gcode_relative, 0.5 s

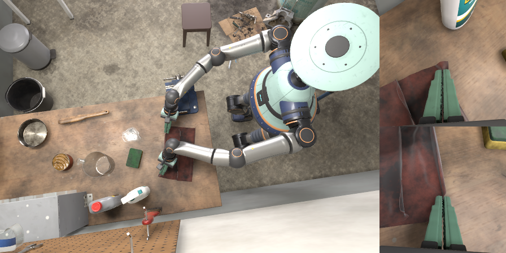R 627 77 16, 25 51 -82, 91 -41 1, 2. L 677 287 16, 34 45 -83, 81 -58 2, 2. Camera 553 328 1353, -3 -19 -98, -99 14 1

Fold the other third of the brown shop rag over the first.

T1 G91 G1 X-35.3 Y10.0 Z46.7 A-10.0 B1.6 C4.3 S0.0
T2 G91 G1 X-36.4 Y9.4 Z53.3 A-12.6 B1.6 C13.7 S0.0
